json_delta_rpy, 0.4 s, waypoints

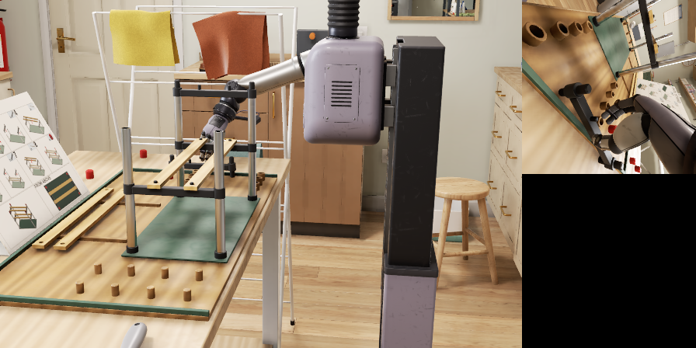R 426 -358 62, 34 -6 -94, 17 99 0, 27, tips 12 19 105, 20 59 105, 6 59 105, -8 34 55. Base. Camera -18 1513 556, 15 -95 -27, -99 -16 0

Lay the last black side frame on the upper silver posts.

{"arm": {"position": {"x": 0.0, "y": 1.0, "z": -23.0}, "thumb": {"thumb_x": 0.2, "thumb_y": -0.6, "thumb_z": 0.0}, "index": {"index_x": 0.0, "index_y": 0.3, "index_z": 0.0}, "middle": {"middle_x": 0.0, "middle_y": 0.1, "middle_z": 0.0}, "ring": {"ring_x": 0.0, "ring_y": 0.2, "ring_z": -0.6}}, "base": {"forward": 0.0, "left": 0.6, "turn_left": 0.0}}
